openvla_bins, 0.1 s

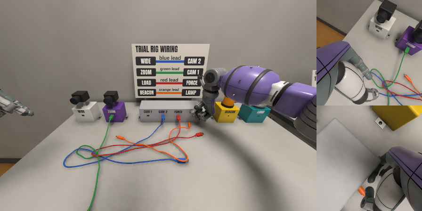R 182 66 541, -64 70 32, 76 50 42, 1, tips 18 35 104, 21 60 107, 6 42 69, -10 41 62. L -335 15 263, 66 61 43, 61 -11 -78, 10, tips 15 -29 124, 15 -65 126, 6 -43 74, -10 -40 66. Base. Camera 393, 0 -85 -52

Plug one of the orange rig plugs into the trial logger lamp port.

127 129 123 140 139 115 38 128 128 128 128 127 128 128 129 130 128 128 128 128 128 128 128 128 128 26 128 128 128 128 128 128 128 128 128 128 128 128 128 128 128
